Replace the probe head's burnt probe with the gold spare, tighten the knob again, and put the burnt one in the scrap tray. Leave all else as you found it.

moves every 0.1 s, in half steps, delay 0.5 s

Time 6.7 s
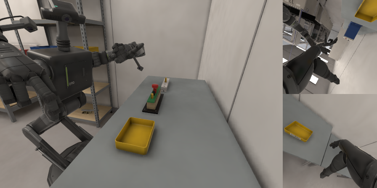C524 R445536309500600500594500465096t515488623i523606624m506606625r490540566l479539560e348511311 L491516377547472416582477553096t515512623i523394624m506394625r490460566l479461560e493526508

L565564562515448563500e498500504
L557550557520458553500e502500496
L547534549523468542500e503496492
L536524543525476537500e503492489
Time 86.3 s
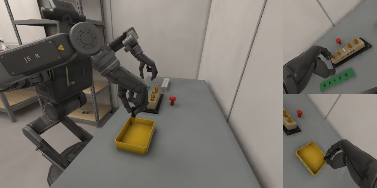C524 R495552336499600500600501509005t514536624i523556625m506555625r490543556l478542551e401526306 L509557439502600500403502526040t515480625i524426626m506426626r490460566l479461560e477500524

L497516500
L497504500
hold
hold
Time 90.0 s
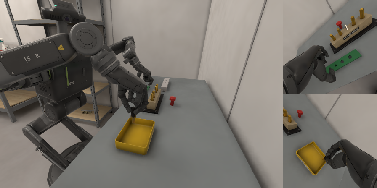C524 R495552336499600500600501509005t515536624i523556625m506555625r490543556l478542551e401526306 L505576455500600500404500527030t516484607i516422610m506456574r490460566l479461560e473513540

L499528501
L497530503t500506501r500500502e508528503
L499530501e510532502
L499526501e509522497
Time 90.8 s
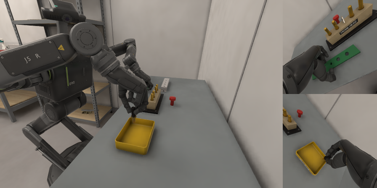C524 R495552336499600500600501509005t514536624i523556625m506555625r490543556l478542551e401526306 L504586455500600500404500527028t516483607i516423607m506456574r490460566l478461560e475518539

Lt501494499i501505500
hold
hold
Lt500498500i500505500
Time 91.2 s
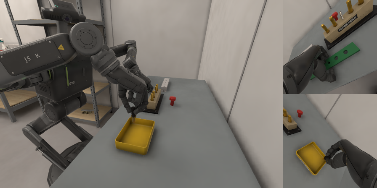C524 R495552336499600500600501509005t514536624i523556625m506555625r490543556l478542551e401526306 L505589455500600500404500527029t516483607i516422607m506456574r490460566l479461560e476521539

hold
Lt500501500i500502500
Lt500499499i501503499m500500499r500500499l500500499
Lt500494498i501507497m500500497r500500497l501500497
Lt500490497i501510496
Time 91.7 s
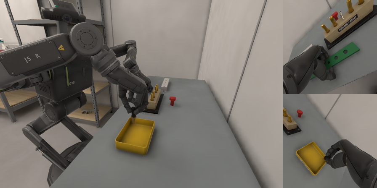C524 R495552336499600500600501509005t514536624i523556625m506555625r490543556l478542551e401526306 L505590455500600500404500527021t517478606i517427607m506456574r490460566l479461560e476521539

Lm500500497r500500497l501499497
Lt501488497i502511496m500500497r500500497l501500497
Lm500500497l501500498
Lm500500497r500500497l500500498
Li502512496m500500497l500500498
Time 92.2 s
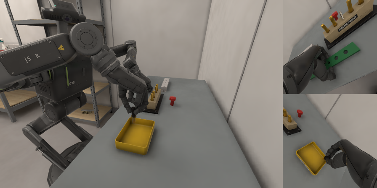C524 R495552336499600500600501509005t514536624i523556625m506555625r490543556l478542551e401526306 L505590455500600500404500527019t517478606i517430607m506456573r490460565l479461559e476521539

hold
Lm500500497r500499498l500499498
L497492500
L497484500
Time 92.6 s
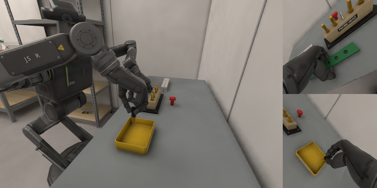C524 R495552336499600500600501509005t514536624i523556625m506555625r490543556l478542551e401526306 L505590455500600500404500527018t517477606i517430607m506456569r490460561l479461555e476521539

L499470501m500499498r500499499l500499499
L499456501
Rt500510496i499495498m500495498 L499432501
L499410499r499499499l500499499e483466505
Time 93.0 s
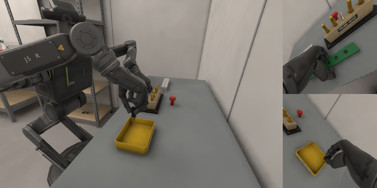C524 R495552336499600500600501509005t514536624i523556625m506555625r490543556l478542551e401526306 L505589455500600500404500527018t517477606i517430607m506456566r490460559l479460553e476521539

L500398497e483458497
L502400487e490456490
L514426456e515452458
L526462426e537450423
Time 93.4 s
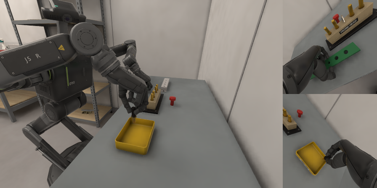C524 R495552336499600500600501509005t514536624i523556625m506555625r490543556l478542551e401526306 L505585455500600500404500527019t517477607i517430607m506455563r490459557l478459552e475520540

L534488402
L535496398
L535496398
L534498402
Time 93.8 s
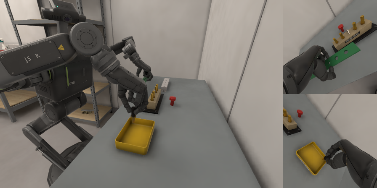C524 R495552336499600500600501509004t514536624i523556625m506555626r490543556l478542551e401526306 L505566454500600500404501527019t517477607i517431608m506455563r490458556l478458551e472512540

L531502410e529492406
L526508423e520494417
L518514452
L508518482
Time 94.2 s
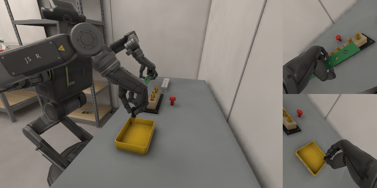C524 R495553336499600500600501509004t514536624i523556625m506555626r490543556l478542551e401526306 L511562437500600500404500527019t517477607i517431608m506455563r490458556l478458551e480504523

L500514500
Rt501509497
hold
hold
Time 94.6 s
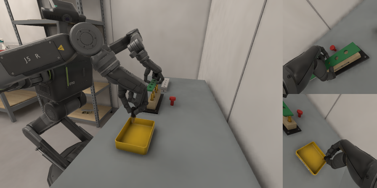C524 R495552336499600500600501509004t514536624i523556625m506555626r490543556l478542551e401526306 L517563418500600500404500527019t517477607i517431608m506455563r490458556l478458551e486502504

L503502503499498501500
L504508504
L501510504
L498510504499500501500
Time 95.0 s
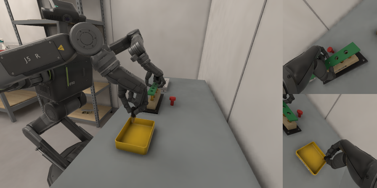C524 R495552336499600500600501509004t514536624i523556625m506555626r490543556l478542551e401526306 L518566416500600500404500527019t517477607i517431608m506455563r490458556l478458551e487503501

L497508503
L500506503
hold
hold
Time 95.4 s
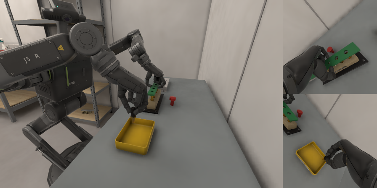C524 R495552336499600500600501509004t514536624i523556625m506555626r490543556l478542551e401526306 L519567416500600499403500526019t517477607i517431608m506455563r490458556l478458551e488504501

L499498501
hold
hold
hold
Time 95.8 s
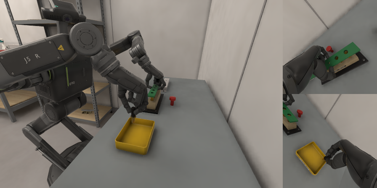C524 R495552336499600500600501509004t514536624i523556625m506555626r490543556l478542551e401526306 L519569416499600499403499526019t517477607i517431608m506455563r490458556l478458551e488505501

L497504503
L497512503
L500518503
L500520503
L499520501
L499516501
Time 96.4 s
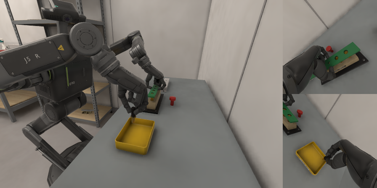C524 R495552336499600500600501509004t514536624i523556625m506555626r490543556l478542551e401526306 L519569416499600499403499526019t517477607i517431608m506455563r490458556l478458551e488505501

L499508501
Rt502510498
hold
hold
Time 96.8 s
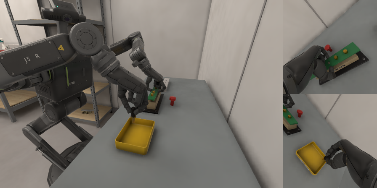C524 R495552336499600500600501509004t514536624i523556625m506555626r490543556l478542551e401526306 L519573416499600499403499526019t517477607i517431608m506455563r490458556l478458551e489507501

hold
Lt501494498i501506498
Lt501500500i500501500
Lt500501500i500499500
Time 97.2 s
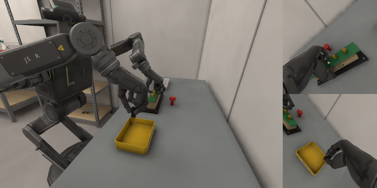C524 R495552336499600500600501509005t515536624i523556625m506555626r490543556l478542551e401526306 L519575416499600499403499526019t517477607i517431608m506455563r490458556l478458551e490508501

Lt499502500i499498500
Lt499503500i500498500
Lt499503500i500497500
Lt499505500i499494500m500501504r500500503l500502503
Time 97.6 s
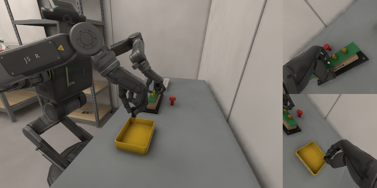C524 R495552336499600500600501509004t515536624i524556625m506555626r490543556l478542551e401526306 L519575416499600499403499526019t517477607i517430608m506455563r490458556l478458551e490508501

Lm500502507r500501504l500501503
Lm500502508r501503505l501503504
Lm500500506r500501506l501501505
Lm500499504l500500503
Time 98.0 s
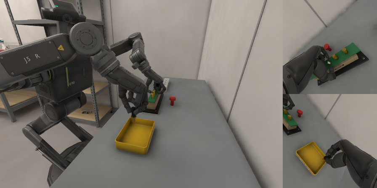C524 R495552336499600500600501509004t515536624i524556625m506555626r490543556l478542551e401526306 L519575416499600499403499526023t517480607i517428608m506455563r490458556l478458551e490508501

L500496503m500499503r500499505l500500503
Rt500510497 L498492504r500500504
L498490504r500500505
L497484503500500500500l501500501
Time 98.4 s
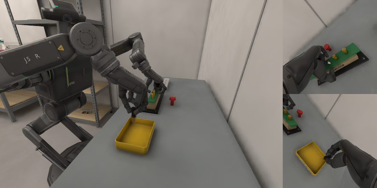C524 R495552336499600500600501509004t515536624i524556625m506555626r490543556l478542551e401526306 L519575416499600499403499526029t516484607i516423608m506458570r490460561l478460555e490508501

L499474501r500500499l501500501
L499456501r500500498e490478498
L499432501e484468501
L507422499500492500500e485466493
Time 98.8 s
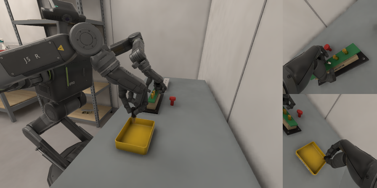C524 R495552336499600500600501509004t515536624i524556625m506555626r490543556l478542551e401527306 L519574416499600499403499526029t516484607i516423608m506456574r490460566l478461558e490507501

L521434496500478500500e491474476
L534456492500466500500e495478457
L538480491501462499500
L540492490501462499500
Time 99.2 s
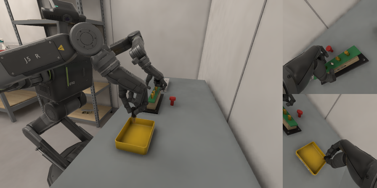C524 R495552336499600500600501509004t515536624i524556625m506555626r490543556l478542551e401526306 L519568416499600499403499526029t516484607i516423608m506456574r490460567l479461559e488505501

L540500492501460499500
L540498492500460500500
L538500491500462500500
L540500490500462497500
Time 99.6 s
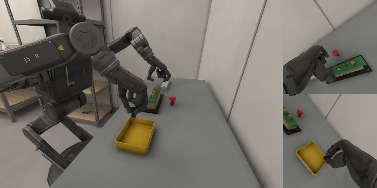C524 R495552336499600500600501509004t515536624i524556625m506555626r490543556l478542551e401526306 L524557415499600499401499510029t516484607i516423608m506456574r490460567l479461559e486499498

L541502491500462497500
L540508492501462499500
L536520494501466499500e500522439
L526528495501474499500e500522450
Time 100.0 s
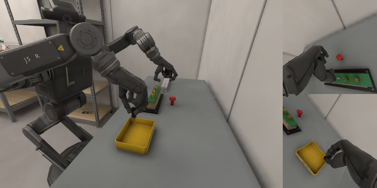C524 R495552336499600500600501509004t515536624i524556625m506555626r490543556l478542551e401526306 L532557413499600500401499483029t516484607i516423608m506456574r490460567l479461559e487499487

L513530499499486499500
L504522502499494499500
hold
hold
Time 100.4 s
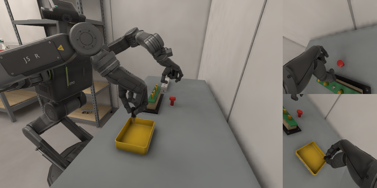C524 R495552336499600500600501509004t515536624i524556625m506555626r490543556l478542551e401526306 L540558410499600500409500458029t516484607i516423608m506456574r490460567l479461559e487502475

L499498501500500500500
hold
hold
hold
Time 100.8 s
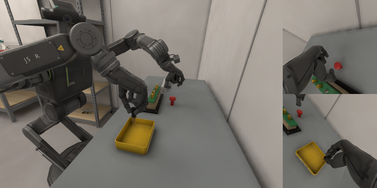C524 R495552336499600500600501509004t515536624i524556625m506555626r490543556l478542551e401526306 L543564410500600500413500450029t516484607i516423608m506456574r490460567l479461559e488506469

Lt501501504i500497506m500500505
Lt503508512i501488514m499496522
Lt501518516i504479516m498473543
Lt497524511i505478509m499448544
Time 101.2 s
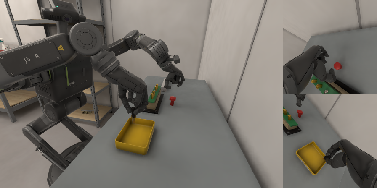C524 R495552336499600500600501509004t515536624i524556625m506555626r490543556l478542551e401526306 L543564409500600500414500450029t516484607i516423608m506456574r490460567l479461559e488506469

Lt499519505i506489503m500445527
Lt499511500i505494500m502464507
Lt500504500m502483500
hold
Rt499510496 Lt499497501i500502501m500504500
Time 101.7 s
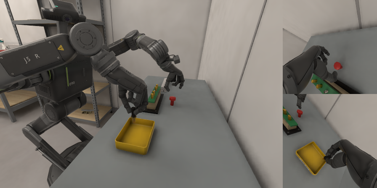C524 R495552336499600500600501509004t515536624i524556625m506555626r490543556l478542551e401526306 L543564409500600500413500450058t518497622i518404624m504444609r490460567l479461559e488506469

L498500504t499492501i500507500m500511499
L498504504t499486501i500511500m500511500
L499510501t500487500i500511500m500512500
L499512501500502500500t500490500i500511500m500512500
